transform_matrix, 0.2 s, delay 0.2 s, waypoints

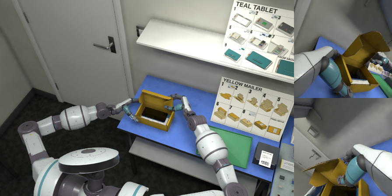R 827 -136 933, 6 94 -34, 100 -6 0, 47, tips 21 24 153, 30 91 155, 6 91 155. L 771 31 839, -6 -94 -34, -100 6 -1, 119, tips 22 13 151, 29 -136 149, 6 -131 155. Base. Camera -277 -493 2487, 56 25 -79, 34 -94 -6
right matrix: 0.022 0.998 0.057 0.827 0.341 -0.061 0.938 -0.136 0.940 -0.001 -0.342 0.933; gripper: 0.047; thumb: 0.021 0.024 0.153; index: 0.030 0.091 0.155; middle: 0.006 0.091 0.155
left matrix: -0.028 -0.998 -0.057 0.771 -0.339 0.063 -0.939 0.031 0.940 -0.007 -0.340 0.839; gripper: 0.119; thumb: 0.022 0.013 0.151; index: 0.029 -0.136 0.149; middle: 0.006 -0.131 0.155
base: 0.000 0.000 0.000

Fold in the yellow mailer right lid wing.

right matrix: 0.019 0.999 0.051 0.835 0.342 -0.054 0.938 -0.132 0.940 -0.001 -0.342 0.932; gripper: 0.046; thumb: 0.021 0.026 0.153; middle: 0.005 0.091 0.154
left matrix: -0.025 -0.998 -0.058 0.771 -0.342 0.063 -0.938 0.032 0.939 -0.003 -0.343 0.838; gripper: 0.111; thumb: 0.021 -0.004 0.154; index: 0.029 -0.123 0.153; middle: 0.006 -0.115 0.156
